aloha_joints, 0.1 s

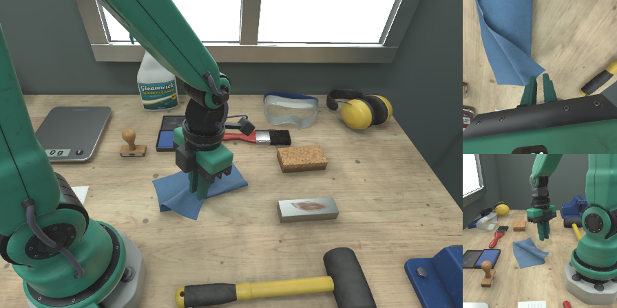R joints 4 4 143 42 1, 229 -17 73, -15 1 -99, -10 -100 0, 14. Camera 13 -289 514, 53 47 -70, 68 -74 3
[0.076, 0.062, 2.494, 0.735, 0.023, 0.12]

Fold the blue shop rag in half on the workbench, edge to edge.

[0.091, 0.085, 2.521, 0.701, -0.016, 0.12]
